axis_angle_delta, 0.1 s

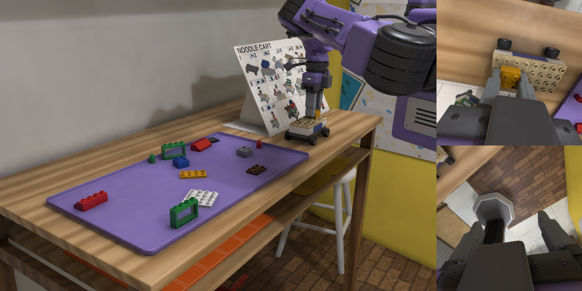R 401 -257 303, 0 0 -100, 0 -100 0, 94. L 566 -28 81, 1 0 -100, -40 92 0, 31. Camera -408 861 424, 82 -47 -34, -49 -87 0

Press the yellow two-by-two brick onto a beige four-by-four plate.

right position: 0.0 0.0 0.0
left position: 0.1 0.1 -0.2; rotation: -0.30 0.95 0.01 0.2; gripper: 2.1
